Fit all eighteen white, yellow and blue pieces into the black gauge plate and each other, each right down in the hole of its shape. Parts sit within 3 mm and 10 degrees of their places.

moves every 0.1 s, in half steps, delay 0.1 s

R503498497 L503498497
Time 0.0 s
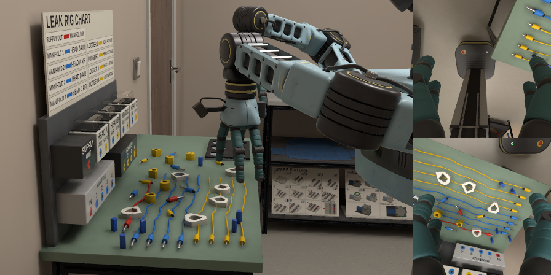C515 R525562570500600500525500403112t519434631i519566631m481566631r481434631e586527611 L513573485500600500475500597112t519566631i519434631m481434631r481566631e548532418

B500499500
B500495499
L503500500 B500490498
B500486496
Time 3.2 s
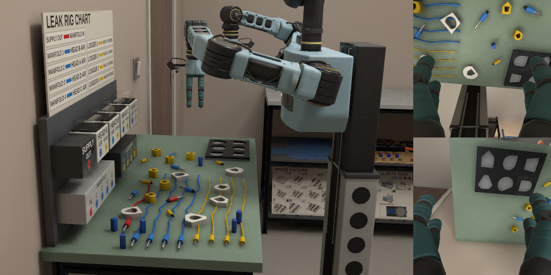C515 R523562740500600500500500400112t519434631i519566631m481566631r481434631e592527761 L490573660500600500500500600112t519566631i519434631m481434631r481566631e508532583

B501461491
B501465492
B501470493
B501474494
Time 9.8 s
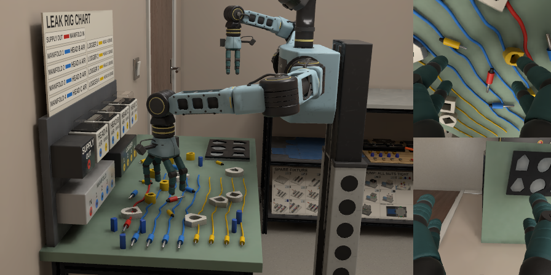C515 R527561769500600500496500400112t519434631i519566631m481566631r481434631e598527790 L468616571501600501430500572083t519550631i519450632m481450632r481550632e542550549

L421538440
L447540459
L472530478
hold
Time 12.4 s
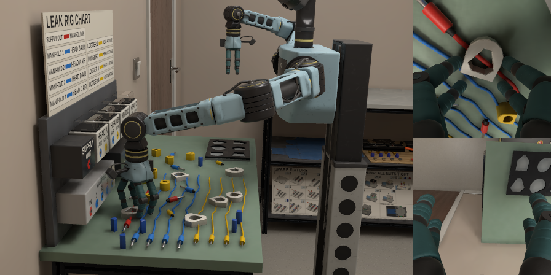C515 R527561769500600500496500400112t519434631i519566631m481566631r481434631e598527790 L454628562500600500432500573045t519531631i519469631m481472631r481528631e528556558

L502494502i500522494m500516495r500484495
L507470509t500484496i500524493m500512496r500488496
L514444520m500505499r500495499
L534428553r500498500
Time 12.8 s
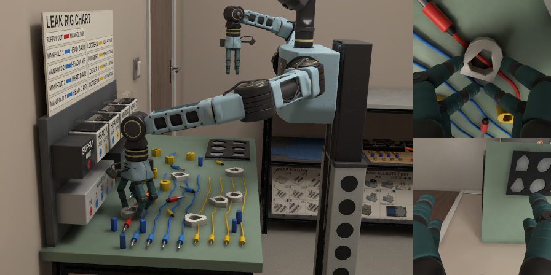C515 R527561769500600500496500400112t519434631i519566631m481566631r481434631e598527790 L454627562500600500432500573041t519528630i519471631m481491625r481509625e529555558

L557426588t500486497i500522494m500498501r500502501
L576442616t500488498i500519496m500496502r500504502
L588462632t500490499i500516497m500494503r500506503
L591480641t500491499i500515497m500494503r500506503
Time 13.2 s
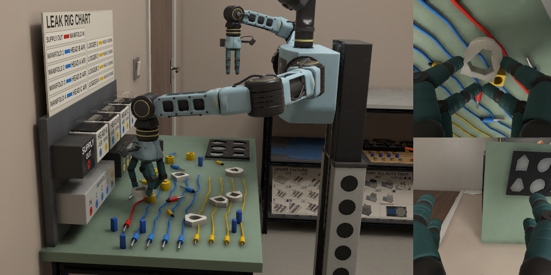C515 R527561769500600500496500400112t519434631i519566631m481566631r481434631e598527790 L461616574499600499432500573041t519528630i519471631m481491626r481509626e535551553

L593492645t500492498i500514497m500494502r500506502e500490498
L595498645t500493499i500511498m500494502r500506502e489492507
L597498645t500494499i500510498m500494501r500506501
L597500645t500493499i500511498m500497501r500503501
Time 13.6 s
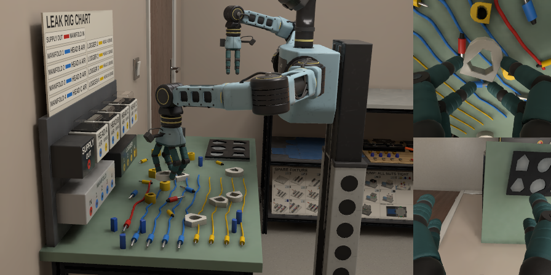C515 R527561769500600500496500400112t519434631i519566631m481566631r481434631e598527790 L475614598499600499432500573042t519529631i519470631m481484629r481516629e536550552

L595500645t500490498i500516497m500503499r500497499
L595506645t500487497i500521495m500509497r500491497
L593514643t500486496i500522494m500509496r500490496
L588532632t500487497i500520495m500505498r500495498
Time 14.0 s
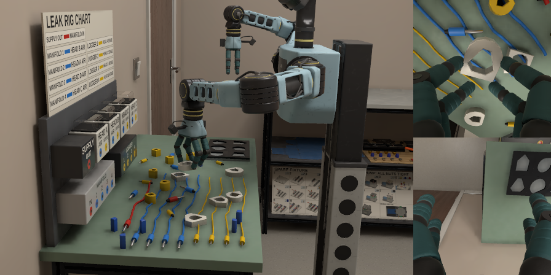C515 R527561769500600500496500400112t519434631i519566631m481566631r481434631e598527790 L490614622499600499432500573042t519529631i519471631m481485628r481515628e529551557

L578548617502502498500t500490498i500516496m500498501r500502501
L560558586t500492498i500513497m500494502r500507502e450528562
L540556553t500494499i500511498m500492503r500508503
L521540527t500495499i500510498m500493502r500507502
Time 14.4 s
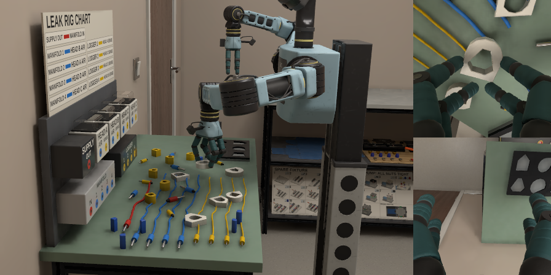C515 R527562769500600500496500400112t519434631i519566631m481566631r481434631e598527790 L503621642500600499432501574042t519528631i519470631m481487627r481513628e518555568

L511522509t500492499i500513498m500498501r500502501
Lt500488497i500518495m500506498r500494498
Lt500485496i500523493m500511496r500489496
hold
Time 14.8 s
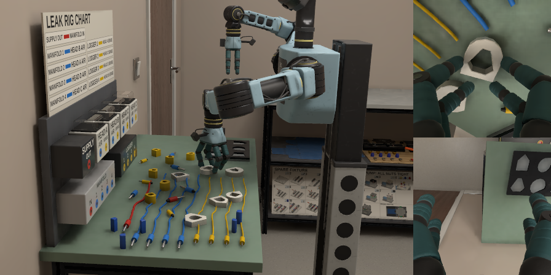C515 R527561769500600500496500400112t519434631i519566631m481566631r481434631e598527790 L505626645500600500432500574042t519529631i519471631m481483629r481517629e516557571

Lt500488497i500520495m500503499r500497499
Lt500491498i500516496m500495502r500505502
Lt500493499i500512497m500491503r500509503
L502498496t500495499i500510498m500490503r500510503
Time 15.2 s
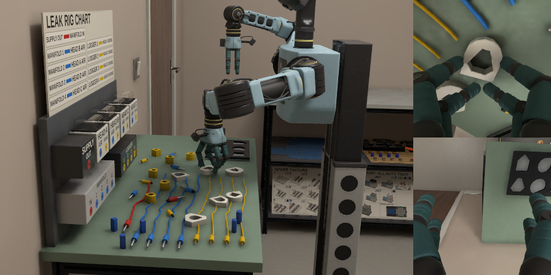C515 R527562769500600500496500400112t519434631i519566631m481566631r481434631e598527790 L505626645500600500432500574041t519528631i519471631m481490627r481510627e516557571

hold
Lt500492499i500514497m500499500r500501500
Lt500488498i500520495m500508498r500492498
Lt500485496i500524493m500513495r500487495
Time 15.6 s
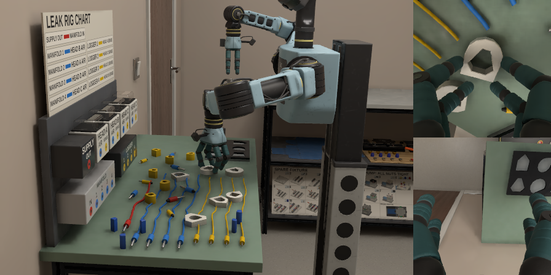C515 R527562769500600500496500400112t519434631i519566631m481566631r481434631e598527790 L505626645500600500433500574042t519529631i519470631m481481629r481519629e516557571

Lt500485496m500511496
Lt500486497i500521494m500503499r500497499
L502500498500502500500t500491499i500515497m500493503r500507503
L502502498500506500500t500493499i500512498m500490504r500510504
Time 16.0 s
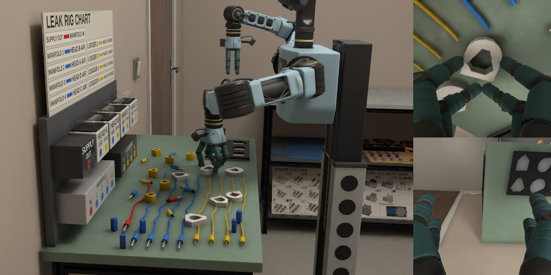C515 R527562769500600500496500400112t519434631i519566631m481566631r481434631e598527790 L505626645500600500432500574041t519528631i519471631m481492625r481508625e516557571

L500504498500508500500t500494499i500510498m500490503r500510503
L500506498500510502500t500495499i500509498m500492502r500508502
L500506498500510502500i500508498
L502508498t500492499i500513498m500501500r500499500
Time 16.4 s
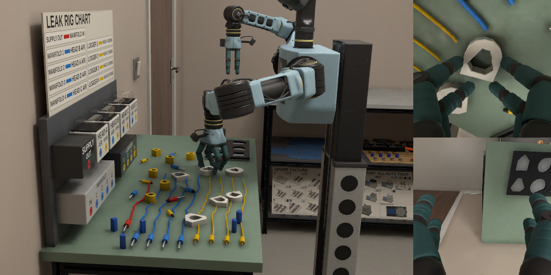C515 R527562769500600500496500400112t519434631i519566631m481566631r481434631e598527790 L505627645500600500435500576042t519529631i519470631m481482629r481518629e516557571

L502508498t500488498i500519496m500508498r500492498
L502508498t500484496i500525493m500515495r500485495
Lt500486496i500523493m500510496r500490496
Lt500489498i500518496m500501500r500499500
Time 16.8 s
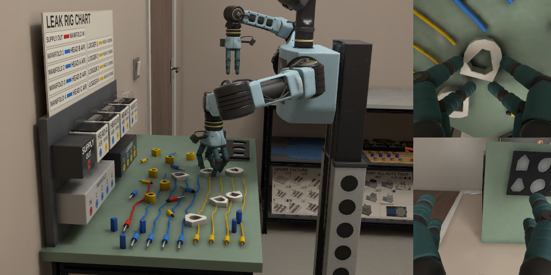C515 R527562769500600500496500400112t519434631i519566631m481566631r481434631e598527790 L505628645499600499438500578041t519528631i519471632m481487628r481513628e516558571

Lt500492499i500514497m500493503r500507503
Lt500494499i500511498m500490504r500510504
L500500500t500495499i500509499m500491503r500509503
Li500508499m500493502r500507502
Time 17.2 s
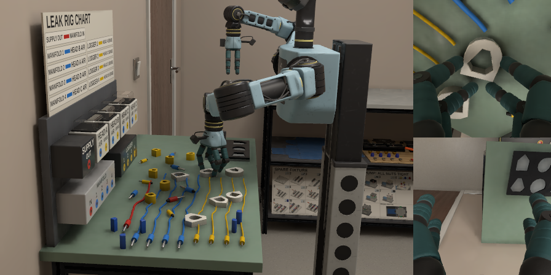C515 R527562769500600500496500400112t519434631i519566631m481566631r481434631e598527790 L505628645499600499438500578042t519528631i519470632m481486629r481514629e516558571

Lt500496499i500507499m500495501r500505501
L502502498t500497499i500505499
Lt500499500i500502500m500501500r500499500
L502502498t500501500i500499500
Lt500503500i500497500m500499500r500501500
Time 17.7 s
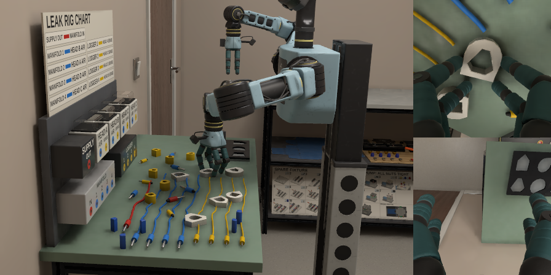C515 R527562769500600500496500400112t519434631i519566631m481566631r481434631e598527790 L505629645499600499438500578044t519529631i519469632m481480630r481520630e516558571

L502494498t500505500i500495500m500496500r500504500
L502470498t500509499i500491499m500486500r500515500
L499446496500506500500t500505500i500495500m500486501
L491442489500530498500t500502500i500499499m500489500r500511500
L484454482500554498500t500499500
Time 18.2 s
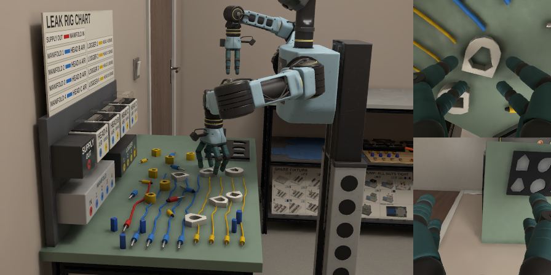C515 R527562769500600500496500400112t519434631i519566631m481566631r481434631e598527790 L505625645499600500438500579059t519537631i519462631m481470631r481530631e516556571

L484488484500552498500
L489520489500536500500m500499500
L497528494500516500500
L501518496
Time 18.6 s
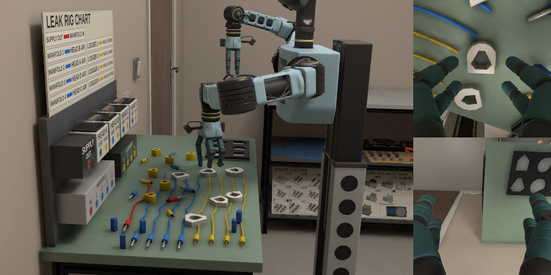C515 R527561769500600500496500400112t519434631i519566631m481566631r481434631e598527790 L503621643500600500461500592056t519536631i519464631m481464631r481535631e518554569

hold
hold
hold
L502512498t500502500i500498500m500498500r500503500
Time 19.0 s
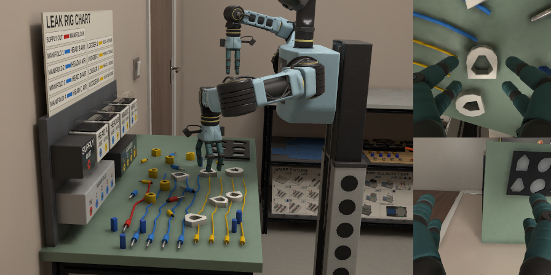C515 R527561769500600500496500400112t519434631i519566631m481566631r481434631e598527790 L502623642500600500463500593056t519536631i519464631m481464631r481535631e518555569

L502522498
L502526498m500498500
L502522498502498500500
L502514498
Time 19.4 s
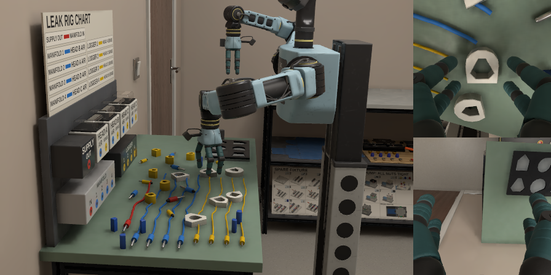C515 R527562769500600500496500400112t519434631i519566631m481566631r481434631e598527790 L502627642500600500463500593060t519538631i519462631m481463631r481538631e518556569

hold
hold
hold
L500502498t500494500i500506500m500506500r500494500
Lt500488500i500512500m500512500r500488500
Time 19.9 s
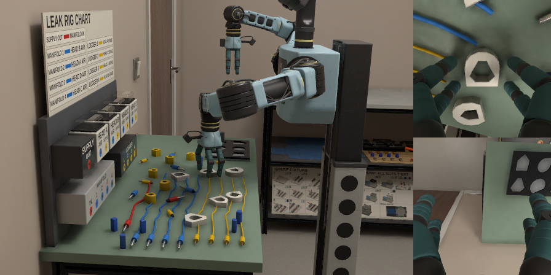C515 R527561769500600500496500400112t519434631i519566631m481566631r481434631e598527790 L502628642500600501462500593060t519538631i519462631m481462631r481538631e518557569

Lt500488500i500512500m500512500r500488500
Lt500489500i500511500m500511500r500488500
Lt500498499i500504499m500505499r500495499
Lt500494498i500511497m500513497r500488497
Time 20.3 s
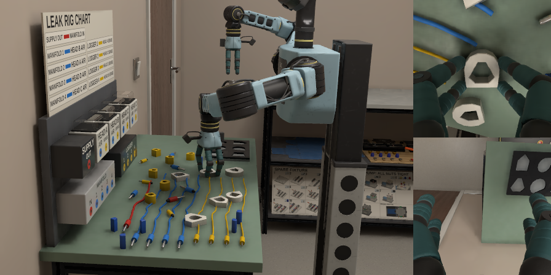C515 R527562769500600500496500400112t519434631i519566631m481566631r481434631e598527790 L502628642500600501462500593037t519526631i519473631m481471631r481528631e518557569

Lt500489496i500519494m500521493r500480494
L502496500t500488497i500519494m500522493r500479494
L503474504t500489497
L506450517498494500500t500491498i500515496m500517495r500483495e486474514
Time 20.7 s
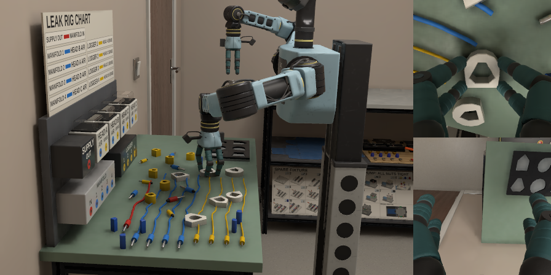C515 R527562769500600500496500400112t519434631i519566631m481566631r481434631e598527790 L502628642500600501462500593035t519526630i519474630m481473631r481528631e518557569

L510432552498470500500t500493498i500511497m500514496r500486496
L517428591500444500500
L521442624500420500500t500492498i500514497m500516496r500484496
L524462642500408500500t500490498i500516496m500519495r500482495
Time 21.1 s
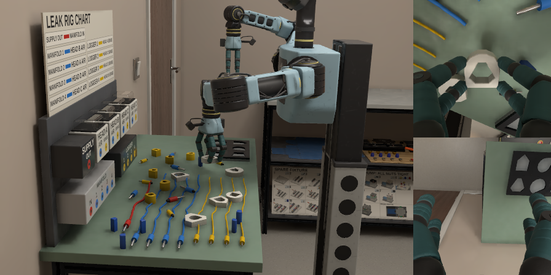C515 R527561769500600500496500400112t519434631i519566631m481566631r481434631e598527790 L504618652500600500445500583036t519526630i519474630m481472631r481528631e514554575

L527484653500400500500t500489497i500518495m500521494r500480494
L531500653502400500500
L530516645502406502500
L526530628502416502500
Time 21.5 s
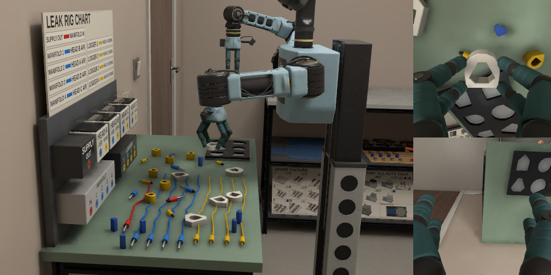C515 R527562769500600500496500400112t519434631i519566631m481566631r481434631e598527790 L507615677500600499409501541035t519525630i519474630m481473631r481528631e504555598

L520540595502442502500
L512542562504466501500
L508530531
L502516512
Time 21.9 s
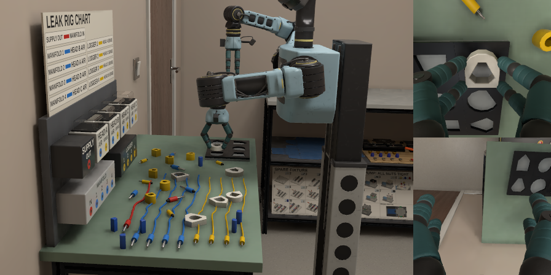C515 R527562769500600500496500400112t519434631i519566631m481566631r481434631e598527790 L510621693500600499400501510035t519525630i519474630m481473631r481528631e504559617

hold
Lt500494499i500511497m500514496r500486497
L502500498
hold
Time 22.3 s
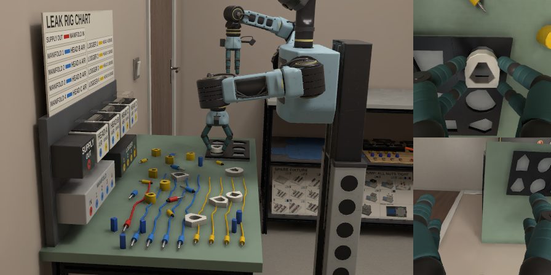C515 R527562769500600500496500400112t519434631i519566631m481566631r481434631e598527790 L510622694500600500400500509036t519526630i519474630m481472631r481528631e504560618

L502502498
L502506496500502502500
L502510496
L502512496
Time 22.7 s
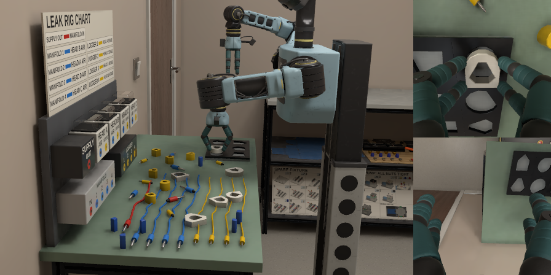C515 R527562769500600500496500400112t519434631i519566631m481566631r481434631e598527790 L510623694500600500400500509036t519526630i519474630m481473631r481528631e504560618

L502512498
L502512498
hold
L500506498
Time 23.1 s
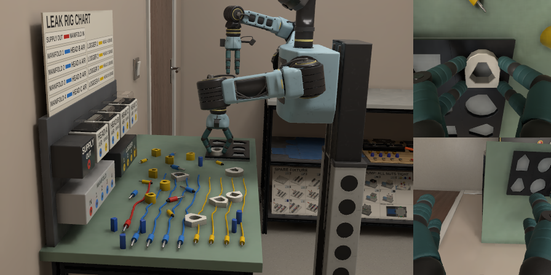C515 R527562769500600500496500400112t519434631i519566631m481566631r481434631e598527790 L510625694500600500400500510036t519526630i519474630m481473631r481528631e505561618

L500502498
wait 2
L502500498t500497500i500506499m500507499r500493499
L502502498t500501500i500501500m500501500r500501500
L502500498t500502500i500498500m500498500r500502500
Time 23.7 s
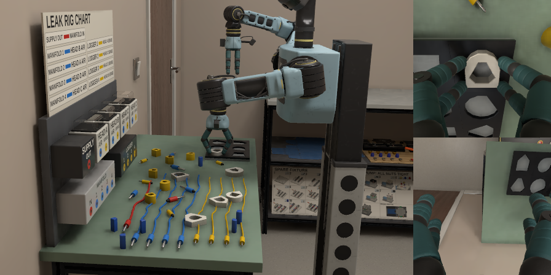C515 R527562769500600500496500400112t519434631i519566631m481566631r481434631e598527790 L510626694500600500400500510036t519526631i519474630m481472631r481528631e505562618

L501496496t500504500i500496500m500496500r500504500
L497474490t500510500i500488500m500489500r500510500
L489452474500498500500t500522500i500477500m500476500r500521500
L471444440500484500500m500481500r500517500
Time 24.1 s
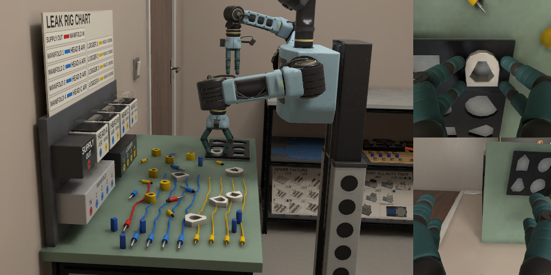C515 R527562769500600500496500400112t519434631i519566631m481566631r481434631e598527790 L510625694500600500400500509046t519532631i519469631m481468631r481533631e505561618

L454448403500470500500i500487500m500488500
L437464375500456500500
L429478362500450500500t500501500
L427490358500448498500e527484368
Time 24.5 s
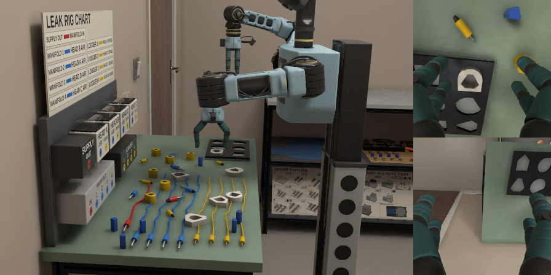C515 R527562769500600500496500400112t519434631i519566631m481566631r481434631e598527790 L503616681499600500400499496084t519550631i519450631m481450631r481550631e504557604

L425496356498446498500
L426502354498446498500
L427508356498446500500
L433518363498450500500
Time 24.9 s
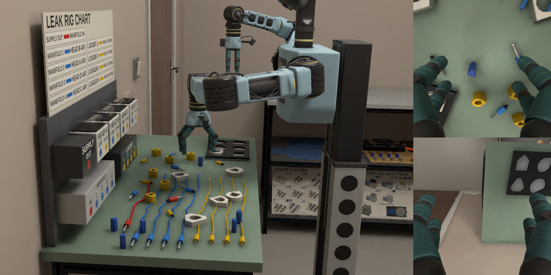C515 R527562769500600500496500400112t519434631i519566631m481566631r481434631e598527790 L491615657500600501406500466085t519551631i519450631m481450631r481550631e509555583

L439530377498456500500
L453538405498470500500
L470542436498482502500
L484530466
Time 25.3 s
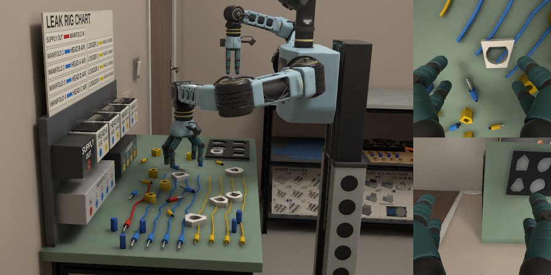C515 R527561769500600500496500400112t519434631i519566631m481566631r481434631e598527790 L481620637501600501418501443085t519551631i519450631m481450631r481550631e517556570

hold
hold
L502500498500500500500
L502500498
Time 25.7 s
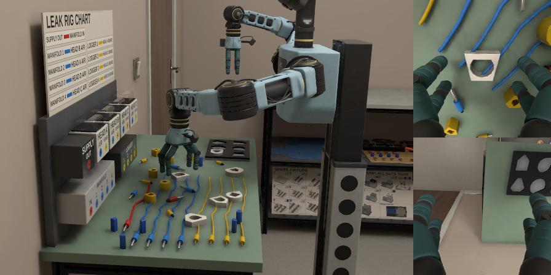C515 R527561769500600500496500400112t519434631i519566631m481566631r481434631e598527790 L478623633500600500420500440085t519551631i519450631m481450631r481550631e519557568

hold
L502506498t500487500i500512500m500511500r500488500
L502516498
L502524500t500488500i500511500m500511500r500488500
L500526500t500488500i500512500m500511500r500488500
L500520500t500488500i500512500m500512500r500488500
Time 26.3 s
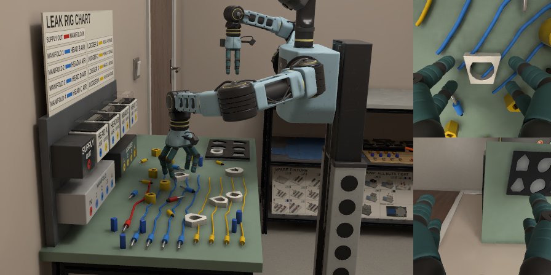C515 R527561769500600500496500400112t519434631i519566631m481566631r481434631e598527790 L478626633500600500420500440062t519538631i519460631m481459631r481539631e519558568

L502512498t500488500i500512500m500512500r500488500
Lt500489500i500512500m500512500r500488500
Lt500498499i500504499m500503499r500497499
Lt500493498i500513497m500508497r500492497
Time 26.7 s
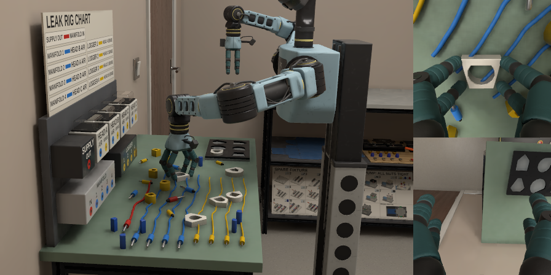C515 R527561769500600500496500400112t519434631i519566631m481566631r481434631e598527790 L478628633500600500420500440044t519528632i519468632m481472632r481526631e518559569

Lt500487496i500522494m500515495r500486495
Lt500485496i500524493m500517495r500483494
Lt500485496
L506484503r500485495
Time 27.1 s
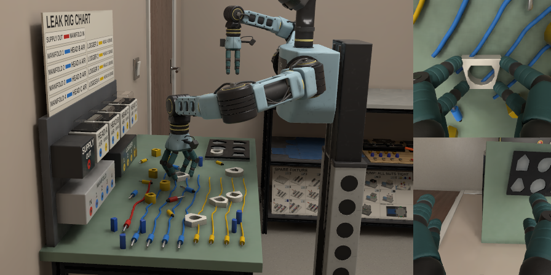C515 R527562769500600500496500400112t519434631i519566631m481566631r481434631e598527790 L478628633500600500420500440043t519528631i519469631m481476630r481523630e518559569

L513456510500502500500
L532432534500510500500
L564422569500524500500e479472524
L592434600500538500500e466478544
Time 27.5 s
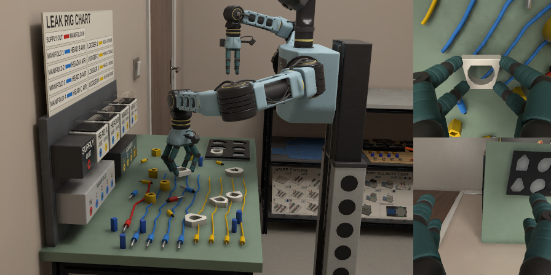C515 R527561769500600500496500400112t519434631i519566631m481566631r481434631e598527790 L480623635500600500419500442042t519528631i519469631m481476630r481523630e518557569

L612456621500546500500e455486571
L621478630500550498500e450498590
L624490635500552498500e448500608
L624498635502552498500e454506627
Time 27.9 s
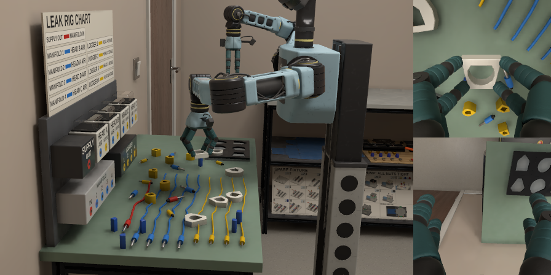C515 R527561769500600500496500400112t519434631i519566631m481566631r481434631e598527790 L496614653499600500408499462042t519528631i519469631m481476630r481523630e511554579

L626500635502552498500
L623508630502550498500
L619522626502548498500
L602536606502538498500
